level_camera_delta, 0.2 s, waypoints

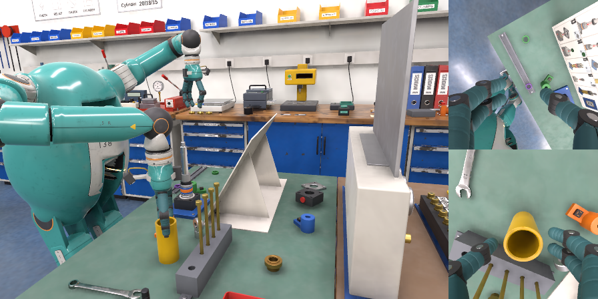R -152 357 679, 0 100 0, -19 0 98, 66, tips 0 -42 145, 12 41 147, -12 41 146. L -120 149 1233, 0 100 0, 66 0 -75, 44, tips 0 31 145, 12 -30 147, -12 -30 147. Base. Camera 457, -1 26 96, 100 4 0

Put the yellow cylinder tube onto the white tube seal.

R501500501500500500490t500505500i500495500m500495500 L500500500500500500501t500500500i500501500m500500500 B500500500
